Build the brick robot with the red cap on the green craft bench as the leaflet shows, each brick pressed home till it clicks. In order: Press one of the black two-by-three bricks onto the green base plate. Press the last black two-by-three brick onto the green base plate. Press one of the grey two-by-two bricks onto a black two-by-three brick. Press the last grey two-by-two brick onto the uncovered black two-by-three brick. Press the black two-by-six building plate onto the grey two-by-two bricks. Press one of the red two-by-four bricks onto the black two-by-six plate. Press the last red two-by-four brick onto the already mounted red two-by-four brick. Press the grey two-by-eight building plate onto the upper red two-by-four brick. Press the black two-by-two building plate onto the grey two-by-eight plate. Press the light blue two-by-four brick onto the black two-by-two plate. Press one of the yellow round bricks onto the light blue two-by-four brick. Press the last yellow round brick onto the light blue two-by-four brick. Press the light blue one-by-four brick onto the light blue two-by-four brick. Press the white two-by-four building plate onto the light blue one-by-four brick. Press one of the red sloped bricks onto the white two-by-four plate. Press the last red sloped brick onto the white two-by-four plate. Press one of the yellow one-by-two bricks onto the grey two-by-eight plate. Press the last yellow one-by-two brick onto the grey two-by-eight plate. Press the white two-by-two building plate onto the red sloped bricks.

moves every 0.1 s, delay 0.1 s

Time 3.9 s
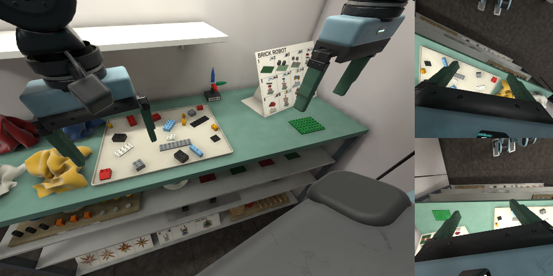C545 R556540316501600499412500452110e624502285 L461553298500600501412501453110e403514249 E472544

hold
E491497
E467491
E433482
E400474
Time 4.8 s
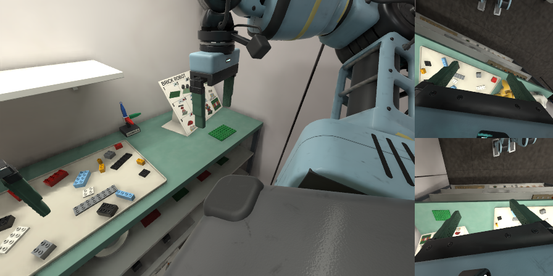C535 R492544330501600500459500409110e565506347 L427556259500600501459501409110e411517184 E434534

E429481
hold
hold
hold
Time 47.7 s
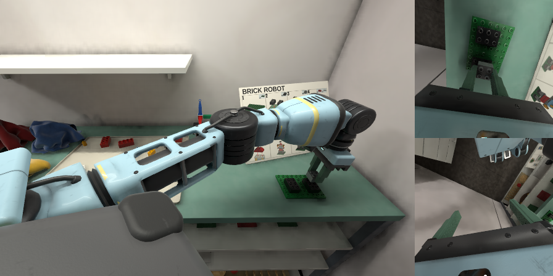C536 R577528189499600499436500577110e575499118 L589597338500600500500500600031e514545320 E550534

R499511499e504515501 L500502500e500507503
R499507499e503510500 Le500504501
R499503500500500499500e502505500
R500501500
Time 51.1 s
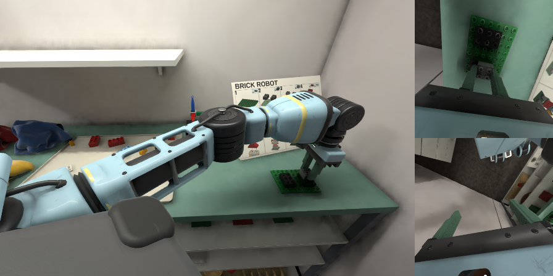C535 R577527191500600499434501575110e580501120 L584596340500600500495500600031e509546321 E548534

L500500500500500500509
hold
hold
L498494500
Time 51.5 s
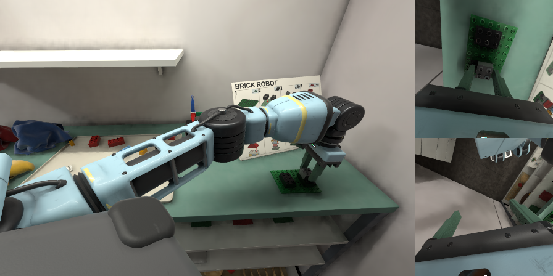C535 R577527191500600499434501575110e580501120 L584596340500600500495500600040e509546321 E548534

L496483501
L486481505
L469490508500499500500
L457498512500498500506e453500538
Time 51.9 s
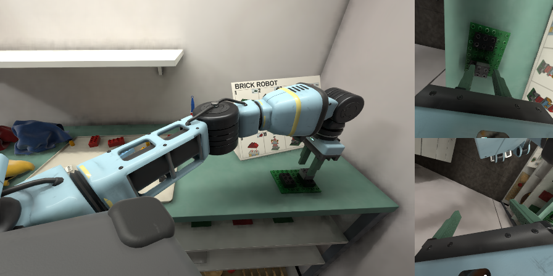C535 R577528191500600499434501575110e580501120 L577590342500600500495500600040e501544329 E548534

L448502514499497500500e446501537
L441504515499496500500e440503534
L437506517499494501500e438506528
L435506517499493501500e436505521
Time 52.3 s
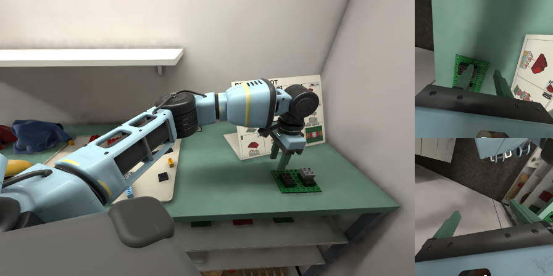C535 R577527191500600499434501575110e580501120 L556591348500600500490500600046e483544340 E548534

L434506518499493500500e435504516
L435505519500493500500e437503511
L435505521500492501500e438503505
L437501523499492501500
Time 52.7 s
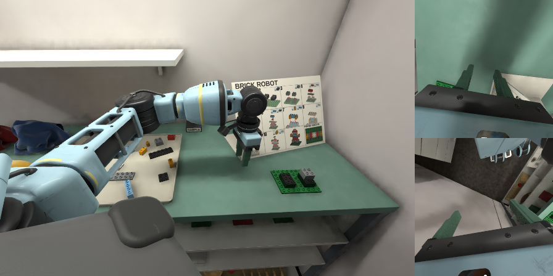C535 R577527191500600499434501575110e580501120 L528593356500600501479500598046e455545348 E548534

L439500526499491500500
L439502528499491501500
L440500529500492501500
L440500529500493500500
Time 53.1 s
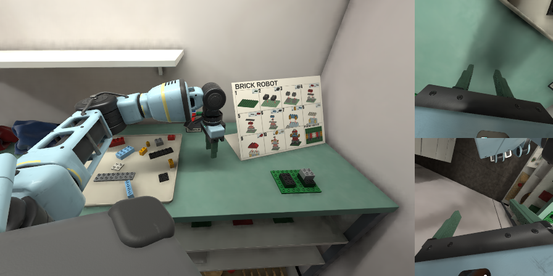C535 R577528191500600499434501575110e580501120 L499594369500600500465500594046e426547345 E548534

L440500529500493500500
L440500529500493501500
L440500529500493501500
L440500529500494500500
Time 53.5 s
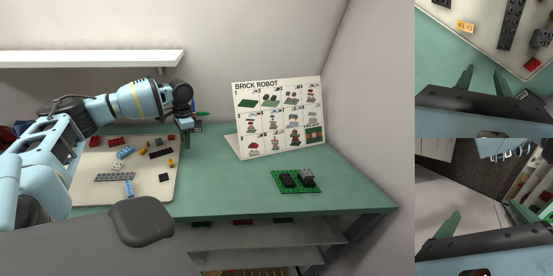C535 R577528191500600499434501575110e580501120 L476594380500600500457500590046e413547340 E548534

L443500527501495500500
L447500526501496500500
L460502520
L473505513
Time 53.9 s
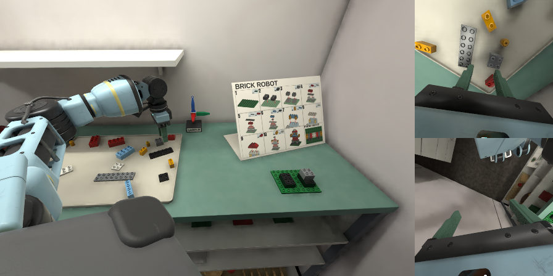C535 R577528191500600499434501575110e580501120 L451595393501600500451500587046e401547334 E548534

L486504506
L495502502
hold
hold
hold
